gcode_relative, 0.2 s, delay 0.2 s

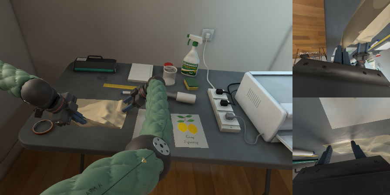R 798 302 16, -52 50 -69, -69 -73 0, 60. L 540 233 127, 53 -14 -84, 65 69 30, 2. Camera 348 -307 685, 55 55 -63, 74 -67 6

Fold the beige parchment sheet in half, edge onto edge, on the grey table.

T2 G91 G1 X9.3 Y8.9 Z9.3 A-3.7 B3.6 C-0.1 S0.0
